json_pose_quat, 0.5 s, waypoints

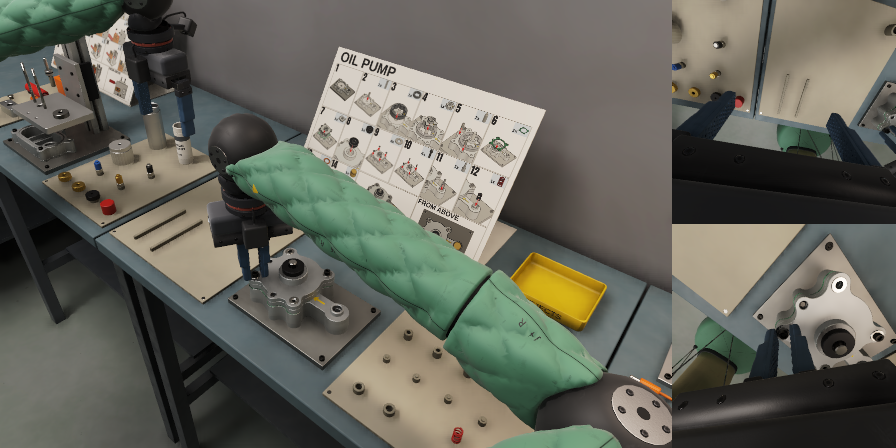R 627 75 851, 0 0 -100, 85 -52 0, 15. L 698 361 983, -1 0 -100, 0 -100 0, 110. Base. Camera 251 -380 1388, 62 50 -61, 64 -77 3
{"right": {"position": [0.627, 0.075, 0.851], "rotation": [0.001, 0.873, 0.488, -0.001], "gripper": 0.015}, "left": {"position": [0.698, 0.361, 0.983], "rotation": [0.002, -1.000, -0.001, 0.003], "gripper": 0.110}, "base": [0.000, 0.000, 0.000]}

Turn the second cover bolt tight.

{"right": {"position": [0.627, 0.076, 0.851], "rotation": [0.000, 0.680, 0.733, 0.000]}}
